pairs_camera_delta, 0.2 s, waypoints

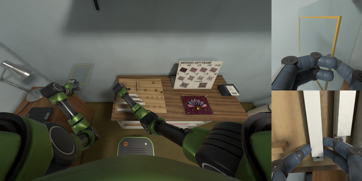R -133 42 932, 0 53 85, 0 85 -53, 18, tips 0 -17 145, 12 18 147, -12 18 146. L -485 -74 745, -1 -59 81, 0 81 59, 0, tips 0 24 145, 12 19 116, -12 19 116. Base. Head 0 57. Camera 1654, 0 -53 -85

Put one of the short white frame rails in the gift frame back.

R: position x=+0 y=+0 z=+0 grip=-16 thumb thumb_x=+0 thumb_y=+13 thumb_z=-6 index index_x=+0 index_y=-11 index_z=-4 middle middle_x=+0 middle_y=-11 middle_z=-4 | L: position x=+0 y=+0 z=-1 rotation rx=+0.2 ry=+0.0 rz=+0.0 grip=+1 thumb thumb_x=+0 thumb_y=-25 thumb_z=-11 index index_x=+0 index_y=+5 index_z=-1 middle middle_x=+0 middle_y=+5 middle_z=-1 | base forward=+0 left=+0 turn_left=+0.0
